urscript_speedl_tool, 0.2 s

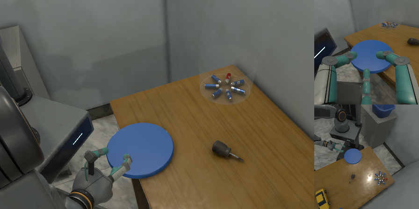R -157 621 466, 31 32 90, 73 52 -44, 52, tips 0 -34 147, 29 17 146, -29 17 147. Camera 703, -5 68 73, 100 7 0

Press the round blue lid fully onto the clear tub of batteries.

speedl(in_tool([-0.072, 0.046, -0.026, 0.10, 0.59, 0.17]), a=5)
rq_move(161)
set_thumb([0.000, 0.000, 0.000])
set_index([0.000, 0.000, 0.000])
set_middle([0.000, 0.000, 0.000])
